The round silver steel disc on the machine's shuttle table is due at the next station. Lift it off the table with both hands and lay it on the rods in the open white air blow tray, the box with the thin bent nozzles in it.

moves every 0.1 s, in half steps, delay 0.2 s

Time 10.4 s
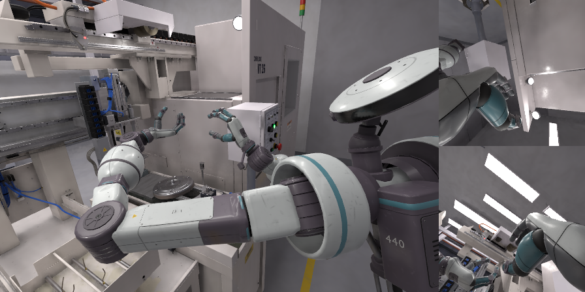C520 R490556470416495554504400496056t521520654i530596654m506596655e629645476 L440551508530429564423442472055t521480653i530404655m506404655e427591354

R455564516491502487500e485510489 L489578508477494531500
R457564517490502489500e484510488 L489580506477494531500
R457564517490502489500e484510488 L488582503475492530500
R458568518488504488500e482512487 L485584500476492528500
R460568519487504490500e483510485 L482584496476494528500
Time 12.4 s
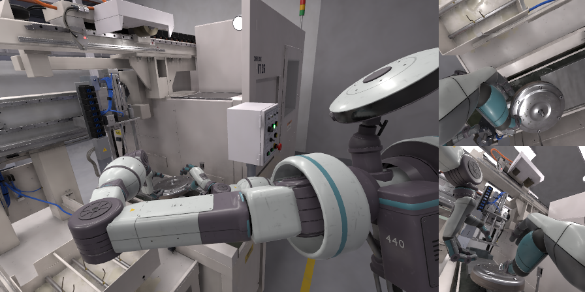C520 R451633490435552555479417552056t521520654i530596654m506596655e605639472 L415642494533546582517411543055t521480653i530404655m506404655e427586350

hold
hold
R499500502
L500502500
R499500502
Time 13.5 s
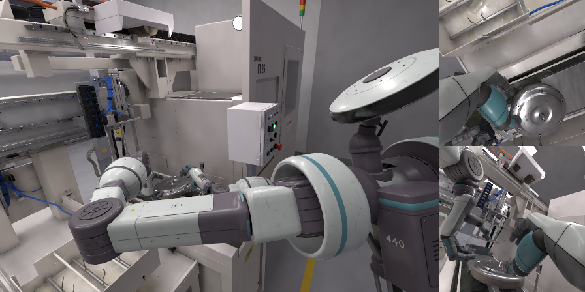C520 R451634490436553556478418553056t521520654i530596654m506596655e603638472 L415643494533547582518412544055t521480653i530404655m506404655e427586350

R498500504 L511562518
L508554506
L508550506502498501500
L507534523504498500500
L506518540506500496500
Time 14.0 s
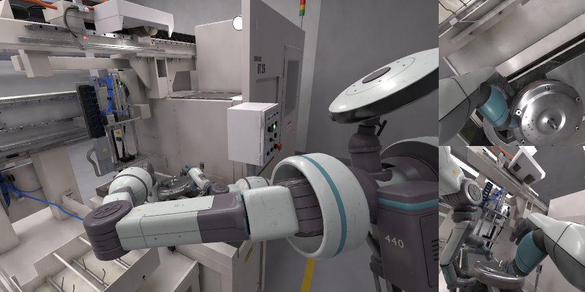C520 R451634490436553556478418553056t521520654i530596654m506596655e603638472 L420661500541547578521412542055t521480653i530404655m506404655e428593359

L503504546511500494500
R500502500 L502494543514500493500
L500490524509498495500
Li500503500
Li500506500
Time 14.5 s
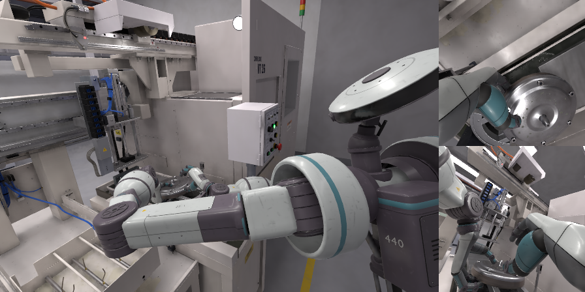C520 R451634490436553555478418553056t521520654i530596654m506596655e603638472 L421664510543539582517408535057t521480653i530400655m506404655e429598365

L501496503502500501500t500498500i500501500m500502500
Lt500495500i500500499m500506500
hold
Lt500496500i501500500m500506500
Lt500496500m500501500
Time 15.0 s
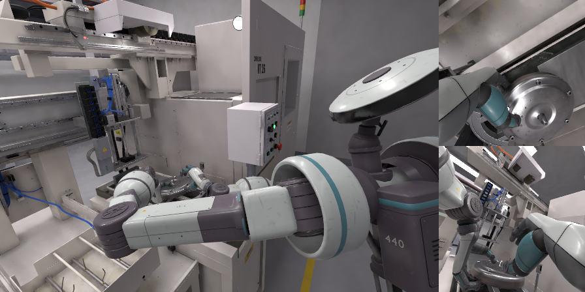C520 R451634490436553556478418553056t521520654i530596654m506596655e604638472 L421664511542538582517407534054t521477653i529397654m506408655e429599365

Lt500496500i500501501
Lt500496500i500501500m500500499
Lt500496500i500501500
Lt500496500i500501500
hold
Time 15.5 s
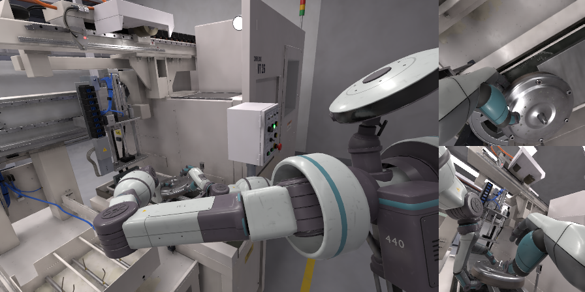C520 R451634490436553556478418553056t521520654i530596654m506596655e603638472 L421663511542538582517407534049t522471654i530395654m506409655e429599365

Lt500497500i500501500
Lt499497500i500501500
Lt499497500
Lt500497500
Lt500497500
Lt500497500
hold
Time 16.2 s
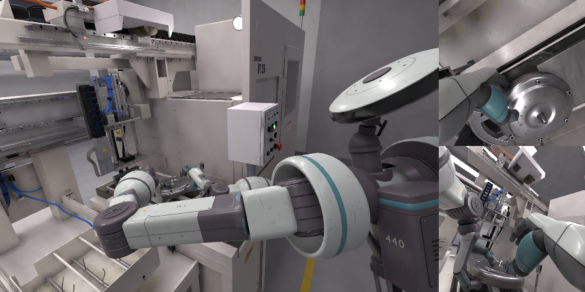C520 R451634490436553556478418553056t521520654i530596654m506596655e603638472 L421663511542538582517407534043t521465653i530394654m506409655e429599365

Lt500497500
Lt500497500
Lt500497500
Lt500497500
Lt500501499
Lt501489496i500509500m500505499
Lt502477491i500518499m500509497
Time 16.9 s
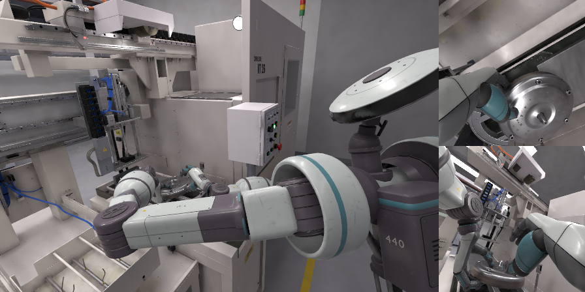C520 R451634490436553556478418553056t521520654i530596654m506596655e603638472 L421663511542538582517407534038t522460654i530394654m506408655e429599365

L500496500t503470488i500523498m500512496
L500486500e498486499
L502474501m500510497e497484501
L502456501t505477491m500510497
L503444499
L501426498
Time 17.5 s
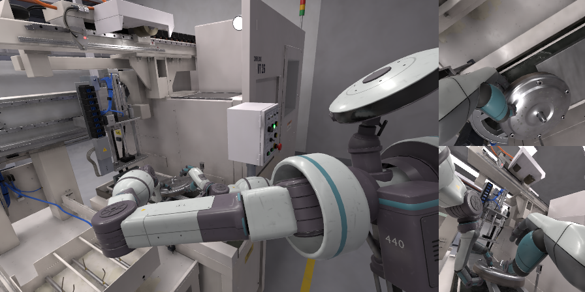C520 R450634490436553556478418553056t521520654i530596654m506596655e603638472 L421661511542536583516407532022t521451650i530403654m506413654e429597364

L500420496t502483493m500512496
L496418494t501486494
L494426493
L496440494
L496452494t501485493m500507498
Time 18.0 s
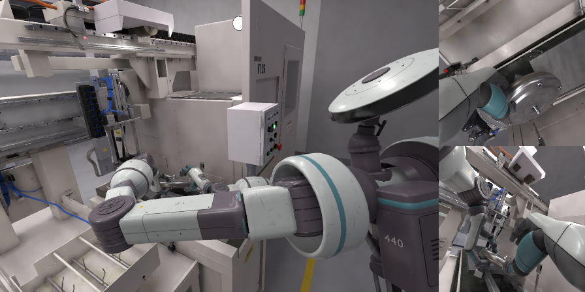C520 R451634490436553556478418553056t521520654i530596654m506596655e603638472 L421645512542536583516407533014t524444649i530406654m506413654e428593364

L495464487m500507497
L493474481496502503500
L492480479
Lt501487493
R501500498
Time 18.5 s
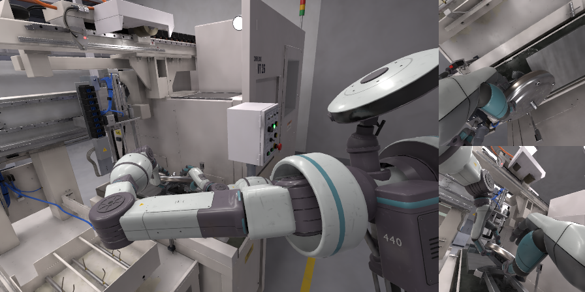C520 R450634491436553555478418554056t521520654i530596654m506596655e603638472 L421637514543536583516407532014t524443648i530405654m507412655e428592365

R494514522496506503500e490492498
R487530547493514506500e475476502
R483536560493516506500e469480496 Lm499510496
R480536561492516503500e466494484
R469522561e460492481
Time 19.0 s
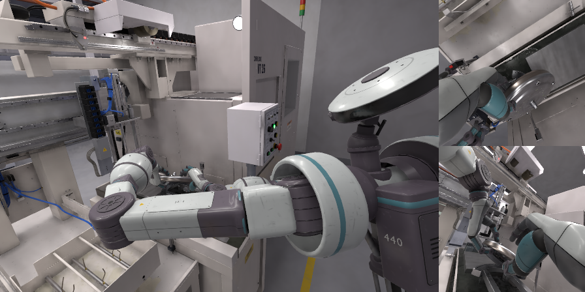C520 R449638497438554557483420557056t521520654i530596654m506596655e601636472 L422637514543535583516406531014t524442648i530404654m507411655e428592365

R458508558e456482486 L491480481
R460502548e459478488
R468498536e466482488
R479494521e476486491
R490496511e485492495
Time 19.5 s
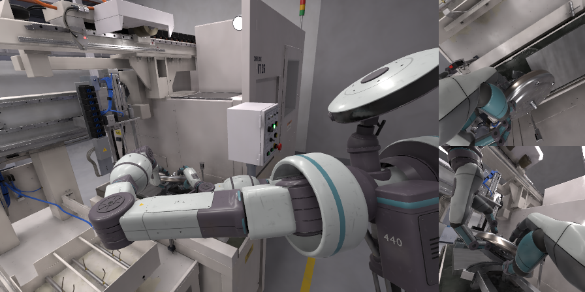C520 R439645515441556559488422561056t521520654i530596654m506596655e590632468 L421637514543535583516406532014t524442648i529404654m506411655e428592365

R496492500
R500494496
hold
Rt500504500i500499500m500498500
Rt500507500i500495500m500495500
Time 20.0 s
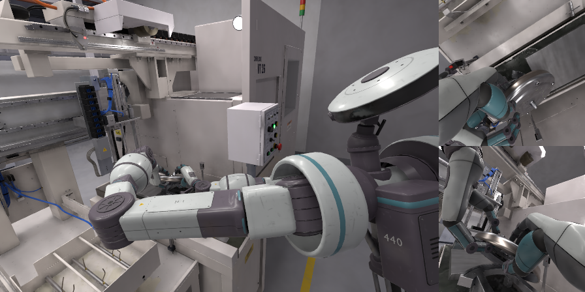C520 R436645519441555559488422561056t521520654i530596654m506596655e586629467 L421637514543535583516406532014t524442648i529404654m506411655e428592365

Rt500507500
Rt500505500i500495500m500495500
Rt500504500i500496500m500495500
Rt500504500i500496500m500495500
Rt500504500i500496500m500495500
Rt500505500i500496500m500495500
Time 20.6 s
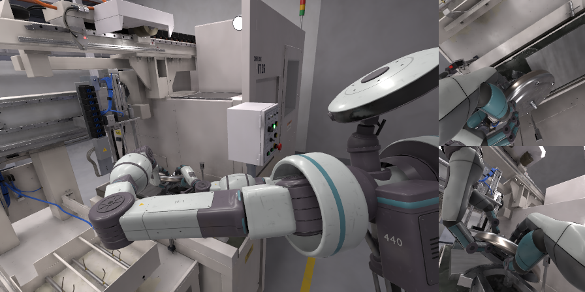C520 R436645519441555559488422561043t522527654i530590654m506590655e586629467 L421637514543535583516406532014t524442648i529404654m506411655e428592365

Rt500500499i500501500m500495500 L493484481t501490495i500510499m500507497
R503492495t500506498i500497499m500498499 Lt500497499i500504500m500503499
R503488495t501519495i500489497m500495497 Lt500501500i500500501m500499500
R501486494t503531491i500481495m500492496 L492486485i500501500
R503482495t503533490i500480495m500490497 L494492489t500501500i500501500m500501499
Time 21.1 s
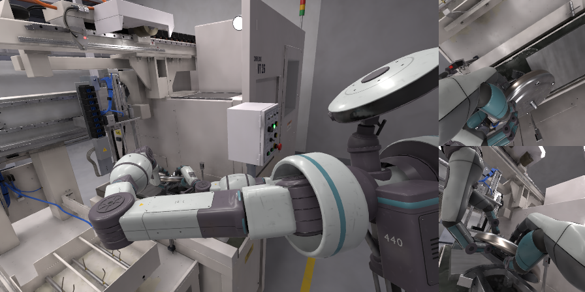C520 R436645519441555559488422561033t522531653i530586654m506584654e586629467 L421638514543535583516406532016t524443648i529402654m507410655e428592365

R502482492t503529491i500480494m500490497 L498500495m500502499
R502482492t503525492m500489496 L499504497t500502500i500499500m500500499
L500506500t499514502i501495500m500496499
Rt505523493m501488495 L501506503t498527504i501493500m499494499
L501504503t498528504i501494500m499496500
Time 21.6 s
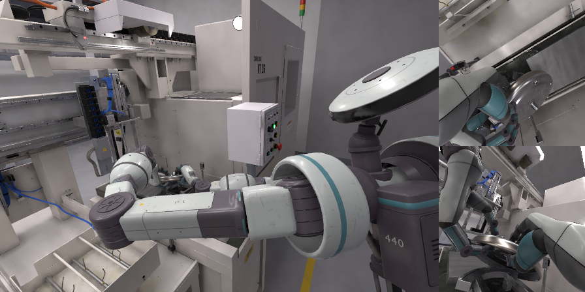C520 R436643519441554560489420559023t520540650i530583654m506584654e586629467 L421638513543537582517407533023t524447649i529399654m507407655e428592366

Lt499518502m499500500
Lm500503500
Rt508523493m499487495 Lm500503500
Li501502501m500503500
L503496499
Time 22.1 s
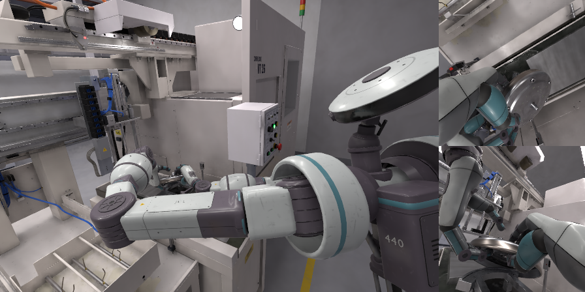C520 R436643519440553560488420559023t518540651i531582653m507584654e587629467 L420639514543538582517407534058t522476653i530391654m506404655e428592367

Lt499501501i501503501
Li500503500
L501498498496496498500i500504500
Rt508523493 L496502498489490490500
L490508498483484485500i500503500
L488512497479480484500
